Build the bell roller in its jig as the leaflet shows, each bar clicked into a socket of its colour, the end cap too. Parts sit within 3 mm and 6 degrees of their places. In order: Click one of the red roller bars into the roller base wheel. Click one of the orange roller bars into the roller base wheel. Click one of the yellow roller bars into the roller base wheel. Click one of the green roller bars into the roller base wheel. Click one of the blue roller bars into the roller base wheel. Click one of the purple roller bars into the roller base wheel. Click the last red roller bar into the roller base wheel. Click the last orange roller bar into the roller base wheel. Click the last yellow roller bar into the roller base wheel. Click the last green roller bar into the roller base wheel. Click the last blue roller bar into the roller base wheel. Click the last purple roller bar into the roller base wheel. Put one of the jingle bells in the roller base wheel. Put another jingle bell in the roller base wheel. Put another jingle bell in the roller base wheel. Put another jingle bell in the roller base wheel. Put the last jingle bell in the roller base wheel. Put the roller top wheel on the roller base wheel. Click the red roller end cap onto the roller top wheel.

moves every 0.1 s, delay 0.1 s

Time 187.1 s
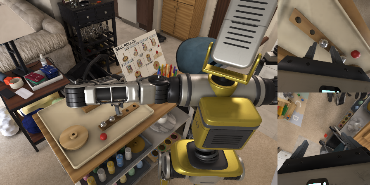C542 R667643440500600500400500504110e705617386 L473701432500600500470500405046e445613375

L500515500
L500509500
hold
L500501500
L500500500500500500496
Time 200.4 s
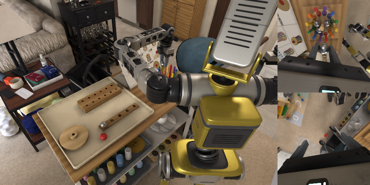C542 R667643440500600500400500503110e705617386 L543657493500600499544499410035e486608449

L526502525501498500500
L523506521
L518511516
L512516511500499500500
L506524506
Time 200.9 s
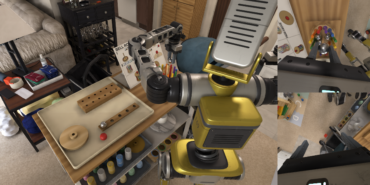C542 R667643440500600500400500503110e705617386 L554662503500600499546500411035e501610455

L502530503
L500532501
L500530500
L500526499
L500522499
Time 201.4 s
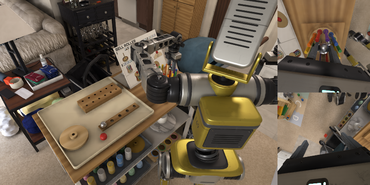C542 R667643440500600500400500503110e705617386 L554677504500600500546500411035e501618455

L500517500
L500514500
L500509500
L500505500
L500502500
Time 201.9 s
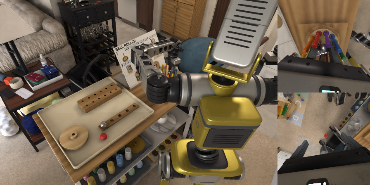C542 R667643440500600500400500503110e705617386 L555684504500600500546500411035e502621455

hold
hold
L499500500500500500515
L500500500500500500508
L500500500
hold
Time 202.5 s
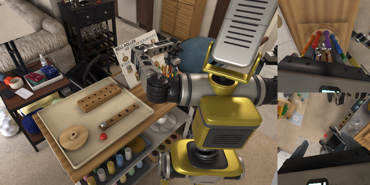C542 R667643440500600500400500503110e705617386 L554684504500600500546500411043e502621455

hold
hold
hold
hold
L500496500
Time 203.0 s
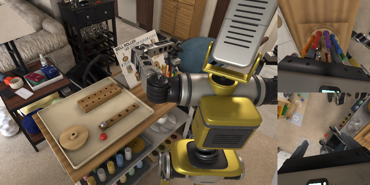C542 R667643440500600500400500503110e705617386 L554684504500600500546500411043e502621455

L500490500
L500481500
L500474500
L500469500
L498468498
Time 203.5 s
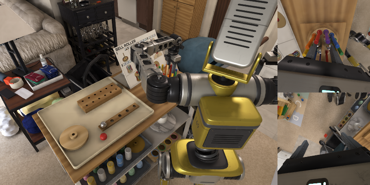C542 R667643440500600500400500503110e705617386 L554675504500600500546500411043e501616455

L494472494500498500500
L488479489500497500500
L479489482500495500500
L473495476500493500503
L467500471500493500500
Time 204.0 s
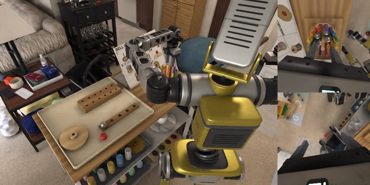C542 R667643440500600500400500503110e705617386 L548664498500600500551500414044e489611451

L463504467499493500500
L462508466499494500500
L462510466499495500500
L462511466499496500500
L463511466499496500500
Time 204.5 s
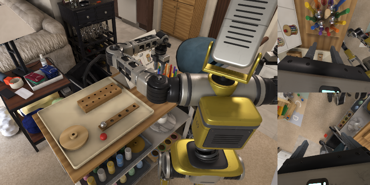C542 R667643440500600500400500503110e705617386 L528667480500600500561500421046e467613436

L463511466500496500500
L462511466500496500500
L462511466499497500500
L463511466499497500500
L462511467499496501500
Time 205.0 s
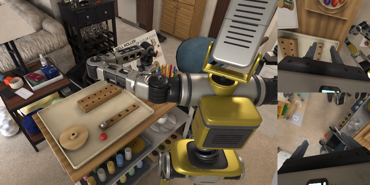C542 R667643440500600500400500504110e705617386 L508673462501600500566500425046e451615412

L462511467499496501500
L462511467500496500500
L462511467500496500500
L462510467500497500500
L463510467499497500500e500498445
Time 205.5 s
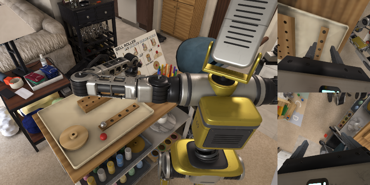C542 R667643440500600500400500504110e705617386 L487679444500600500571500430046e445614382

Re500500500 L463510467499496500500e505499447
L463511467500496500500
L462511467500496500500
L462511466500496501500
L465512468500496501500
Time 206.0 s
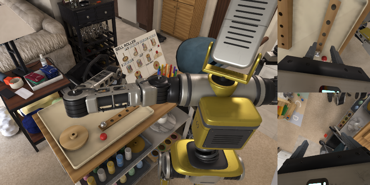C542 R667643440500600500400500503110e705617386 L467684426501600500576500435046e450611356

L468516470500497500500e514497471
L474521476499498500500e509500481
L481525484500498500500
L490529492
L496530496
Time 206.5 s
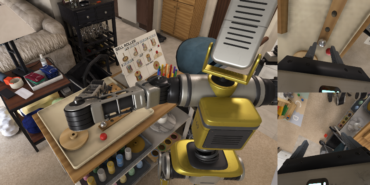C542 R667643440500600500400500503110e705618386 L453695413501600500579500439046e454610348

L499526499
L500521500
L500514500e497505506
Re500497499 L500508500
L500503500
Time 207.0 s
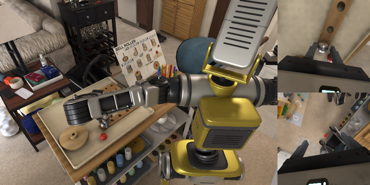C542 R667643440500600500400500503110e705617386 L452707412500600500579500439046e451612352

hold
hold
L500500501500500500496
hold
L500500500500500500496
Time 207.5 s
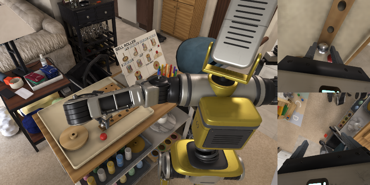C542 R667643440500600500400500503110e705617386 L452707413500600500579500439042e451612353

hold
L500500500500500500496
hold
L500500500500500500496
hold
hold
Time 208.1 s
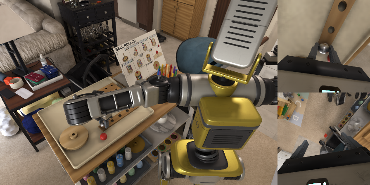C542 R667643440500600500400500503110e705617386 L452707413500600500579500439035e451612353

hold
L500496500
L500490500
L500482500e505499490
L501474501e506499489
L504469504e505498492
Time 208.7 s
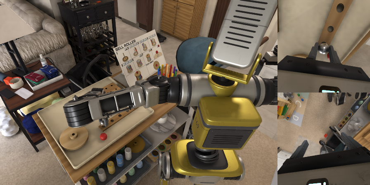C542 R667643440500600500400500503110e705617386 L452700413500600500579500439035e453611349

Re500501501 L509469508e502498496
L517474515e498501505
Re500504502 L524480522499499500500
L530484528
L533486532500499500500
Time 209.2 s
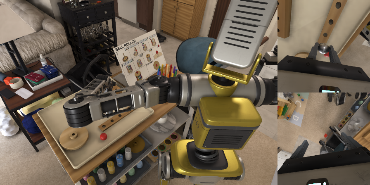C542 R667642440500600500400500504110e705617386 L462687422500600500580500440035e451611354

L535486534
L536486534500499500500
L536486534
L536485534500499500500
L535485534
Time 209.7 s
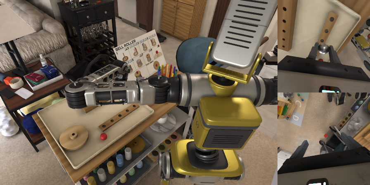C542 R667643440500600500400500503110e705617386 L482679440500600500581500441035e445614380

L535486534500499499500
L536486534
L536485534501499500500
Re501500500 L536485534e515496552
L536485534500499500500
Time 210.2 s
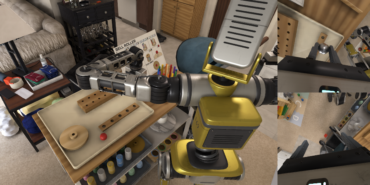C542 R667643440500600500400500503110e705617386 L501671459500600500582500442035e449615409

L536485534
L536485534500499500500
L536485535501499500500
L536486534
L536487534501499499500
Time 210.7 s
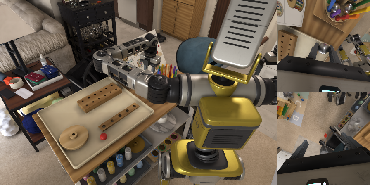C542 R667643440500600500400500504110e705617386 L521663477500600499583500444035e464612433

L535487534
L535489533501499500500
L535491532e539491527
L533494531500499500500
L530497529
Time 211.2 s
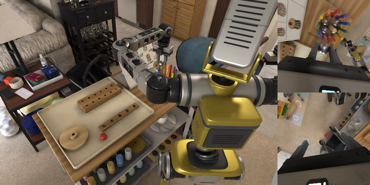C542 R667643440500600500400500503110e705617386 L540658495500600499584500446035e485608449

L526501526
L522504522
L517510517501499500500
L512516512
L506524507
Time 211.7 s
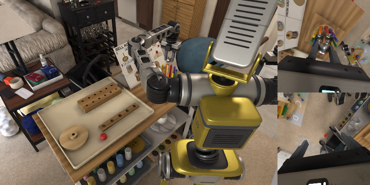C542 R667643440500600500400500503110e705617386 L551661506500600499585500447035e500610455

L502530502
L500532500
L500530500
L500526500
L500523500
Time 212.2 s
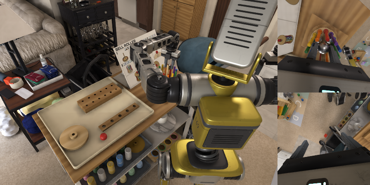C542 R667643440500600500400500503110e705617386 L551677506500600500585500447035e501617455

L500518500
L500514499
L500509500
L500506500
hold
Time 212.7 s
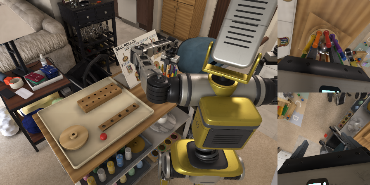C542 R667643440500600500400500504110e705617386 L551684506500600500585500447035e501621455

hold
hold
L500500500500500500514
L500500500500500500508
L500500500500500500496
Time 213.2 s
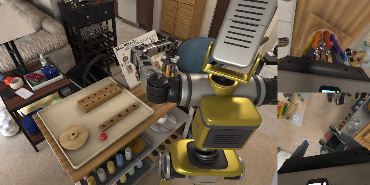C542 R667643440500600500400500503110e705617386 L551684506500600500585500447044e501621455

hold
L500500500500500500497
hold
hold
hold
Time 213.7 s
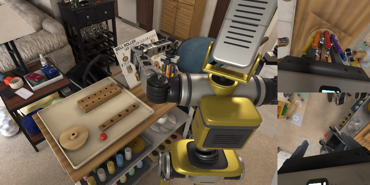C542 R667643440500600500400500503110e705617386 L551684506500600500585500447042e501621455

hold
hold
L500495500
L500489500
L500480500
L500472500
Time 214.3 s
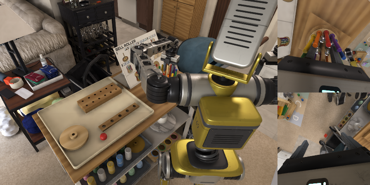C542 R667643440500600500400500503110e705617386 L551681506500600500585500447042e501619455

L500465500
L499463499
L496467496500501500500
L491474493
L484484488500502500500
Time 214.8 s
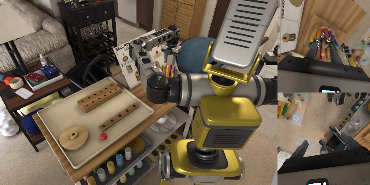C542 R667643440500600500400500503110e705617386 L550663505500600500584500446042e498611454

L479491482500503500500
L471496475500504500500
L464499470499504500500
L460502467499504500500
L459504466499505500510
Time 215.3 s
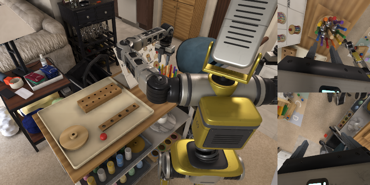C542 R667643440500600500400500503110e705617386 L535660493500600500581500441042e478610445

L458505465499505500500
L458507465499504500500
L458509466500504500500
L459510466500504501500
L459510466499503501500
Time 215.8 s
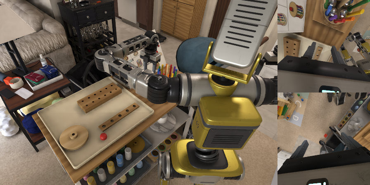C542 R667643440500600500400500503110e705617386 L513663474500600501575500434052e457613424

L459509466499503500500
L458509466499504500500
L458510466499504500500
L458511466499503500500
L459511466500503500500
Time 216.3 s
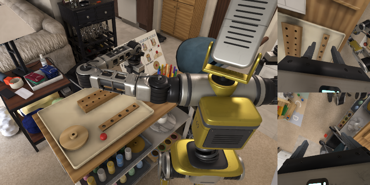C542 R667643440500600500400500504110e705617386 L490668456500600500571500430052e446614395

L459511466500504500500
L459510466500504500500e500501446
Re500501501 L459510466499503501500e505503448
L459510467500503501500e508502452
L459510467500504500500e511498455
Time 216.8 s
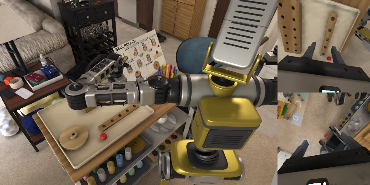C542 R667643440500600500400500504110e705617386 L468674437500600500566500425052e447615366

L459511466499504500500e512498459
L459511466499503500500e514498464
L459510466500503500500e514498467
L459510466500504501500e514498472
L458510467500504501500e513498477
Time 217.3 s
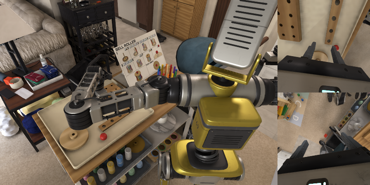C542 R667642440500600500400500504110e705616386 L446680419501600500561500421052e454613347

L459510466500504500500e511500482
L460510467500504500500e509501486
L461512468500503501500e506501491
L464514471500503501500e503503495
L471517476e501505498
